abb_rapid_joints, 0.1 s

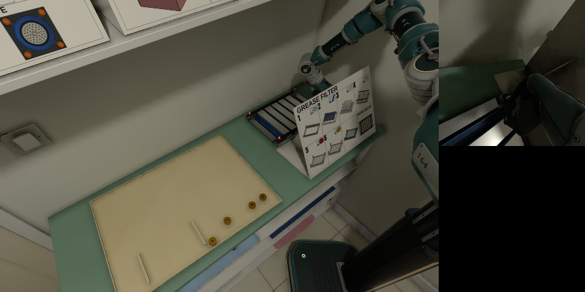R joints 53 102 -106 85 -78 75 -5, 87 -597 924, 0 0 -100, -95 31 0, 5, tips 18 32 107, 18 60 108, 6 45 65, -10 42 58, -22 41 52. Torso joints 841. Base. Camera 479 275 1649, 8 -65 -76, -100 -5 -7
MoveAbsJ [52.6,101.9,-106.2,85.4,-78.0,75.4,-5.0], vmax, fine, tool0;
g_MoveTo 4.8;
Set_thumb [17.5,32.3,106.6];
Set_index [18.1,59.7,107.7];
Set_middle [6.4,44.5,64.5];
Set_ring [-10.3,42.1,57.6];
Set_little [-21.6,41.1,51.9];
Set_torso [840.7];
Set_base [0.0,0.0,0.0];

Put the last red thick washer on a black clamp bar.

MoveAbsJ [51.3,103.3,-107.7,86.0,-76.5,73.0,-5.7], vmax, fine, tool0;
g_MoveTo 0.0;
Set_thumb [17.3,34.2,104.6];
Set_index [19.1,54.8,105.1];
Set_middle [6.4,44.6,64.5];
Set_ring [-10.6,41.6,57.5];
Set_little [-21.0,40.3,52.4];
Set_base [-0.1,0.0,0.0];
